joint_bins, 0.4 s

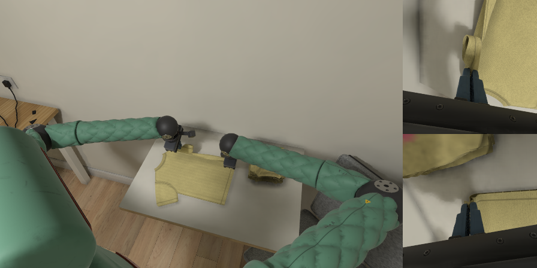R joints 80 38 -103 108 55 -67 -16, 767 -92 45, 35 4 -94, -93 -10 -35, 4. L joints 59 44 -74 116 47 -87 -16, 733 155 87, 36 4 -93, -93 -10 -36, 3. Torso joints 706. Base. Camera 47 -284 1017, 62 29 -73, 38 -92 -4

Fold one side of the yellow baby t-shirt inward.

124 131 127 136 106 130 140 8 121 132 123 142 106 129 139 0 128 128 128 128
